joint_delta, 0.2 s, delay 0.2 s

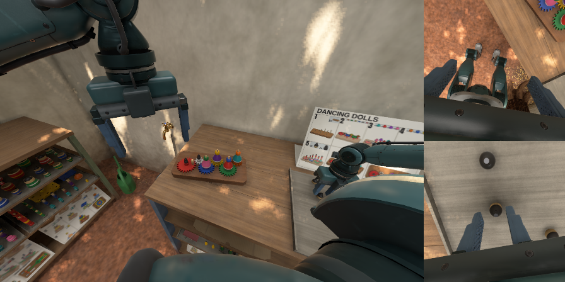R joints 49 108 -87 107 92 -52 32, 227 -556 44, 0 0 -100, -56 -83 0, 35. L joints 110 12 -75 97 -67 106 -89, 352 -14 377, 0 0 -100, 0 -100 0, 110. Torso joints 470. Base. Camera 109 -33 550, 72 -30 -62, -39 -92 0

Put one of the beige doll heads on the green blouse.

R490477483479494526506500
